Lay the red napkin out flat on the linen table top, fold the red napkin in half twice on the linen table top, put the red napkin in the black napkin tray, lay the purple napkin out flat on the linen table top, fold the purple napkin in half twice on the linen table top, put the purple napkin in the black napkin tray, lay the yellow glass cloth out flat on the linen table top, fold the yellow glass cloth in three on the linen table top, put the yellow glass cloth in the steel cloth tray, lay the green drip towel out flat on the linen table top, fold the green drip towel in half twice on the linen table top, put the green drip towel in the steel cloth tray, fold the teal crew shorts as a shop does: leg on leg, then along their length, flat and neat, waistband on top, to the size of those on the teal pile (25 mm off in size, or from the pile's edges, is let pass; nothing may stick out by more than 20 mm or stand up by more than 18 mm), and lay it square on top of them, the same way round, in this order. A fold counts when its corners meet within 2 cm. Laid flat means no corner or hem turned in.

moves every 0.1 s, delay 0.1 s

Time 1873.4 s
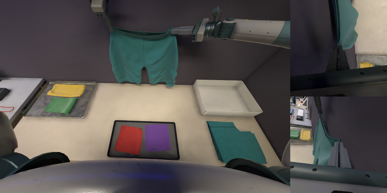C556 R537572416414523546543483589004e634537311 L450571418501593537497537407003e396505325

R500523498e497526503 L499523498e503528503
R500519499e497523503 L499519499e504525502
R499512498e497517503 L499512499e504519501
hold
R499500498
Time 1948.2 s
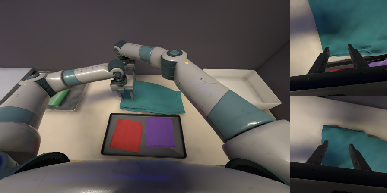C556 R468653393506600501600494497067e527569337 L469653350506600500600494497060e384589323

B500530500
B500522500
hold
hold
hold
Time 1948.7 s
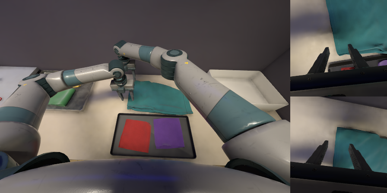C556 R470653393507600500600493497067e530569337 L470654350507600500600493497060e387589323

hold
hold
hold
hold
hold
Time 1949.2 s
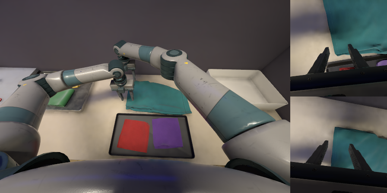C556 R469653393506600500600494497067e528569337 L469653350507600500600493497060e385589323

hold
hold
hold
hold
hold
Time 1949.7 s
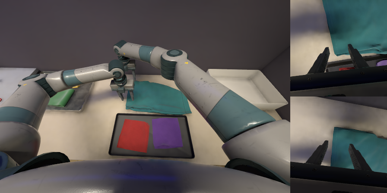C556 R469653393506600501600494497067e528569337 L469653350507600500600493497060e384589323

R502505498 L501505499
R502512498 L500511499
R502522498 L499521499
R501528497 L499528499
R501529498 L499529499
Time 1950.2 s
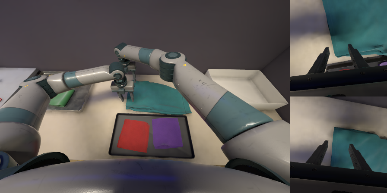C556 R469657393506600500600494497067e527572336 L469658350507600500600493497060e384591322

R502526498 L500525499
R502520498500500500500 L500519499
R502513498 L500514499
R502508497 L500509499
R501505498 L501505499
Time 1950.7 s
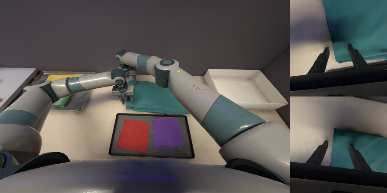C556 R469667393506600500600494497067e522578333 L468668350507600500600493497060e385596319

L501502499
hold
hold
hold
hold
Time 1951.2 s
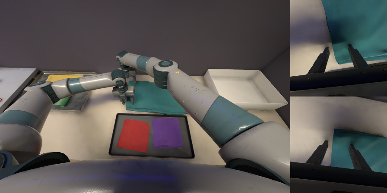C556 R469668393506600500600494497067e521579332 L468668350507600500600493497060e385596319

R502499498500500501493 L501500499500500500494
L502500499
R503500498500500500493 L502501499500500500493
R504500498 L503501499
R505500498500500499490 L504501499500500500493
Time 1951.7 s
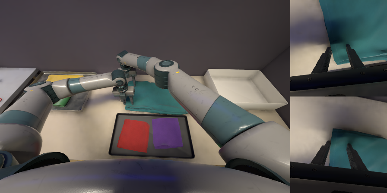C556 R469668393506600500600494497053e522579333 L468669350507600500600493497048e385597319

R506500498500500499490 L505500500500500499500
R506499498500500499495 L505500500500500499494
R507499498 L506500499
R507500498500500499493 L505501499500500499494
R508500498 L506501499
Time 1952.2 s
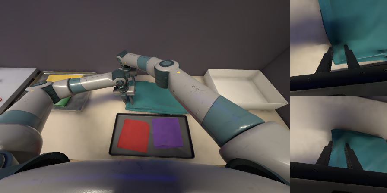C556 R471668393508600500600492497032e522579333 L470668350509600500600491497030e386597320

R507500498500500498494 L505500499500500498494
R508500498 L505500499500500498500
R507500498500500497493 L505501499500500498494
R508500498500501497500 L505501499500500497500
R507500498500500496492 L506501499500500497493
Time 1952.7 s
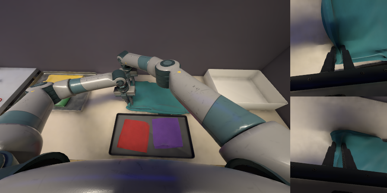C556 R473668393510599500599490497020e523578333 L472668350511599500599489497019e386598319

R508500499500500496500 L506501499500500496500
R507500499500500495493 L506501498499500496493
R507500498500500496493 L505501498499500496493
R506500498500500496494 L504502498499500497494
R506500498500500497494 L503502499500500498494
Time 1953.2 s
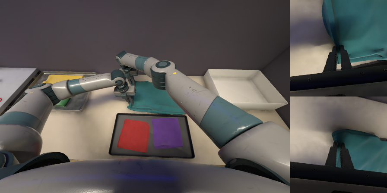C556 R475668393516599499599484497010e519578332 L474668350517599499599483497010e385598318

R504500498500500498495 L502502499500500499495
R504500498501500499495
R503501498501500500495
hold
hold
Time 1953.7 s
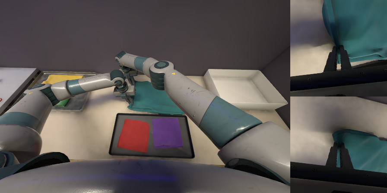C556 R475668393518598500598482497009e517578331 L474668350518598499598482497010e384599318

hold
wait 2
R504496499500500501500 L502497499500500502500
R506491499500500504500 L504492499500500504500
R510483499500500507500 L507484499500500507500
R513477498500500509500 L510477499500500509500
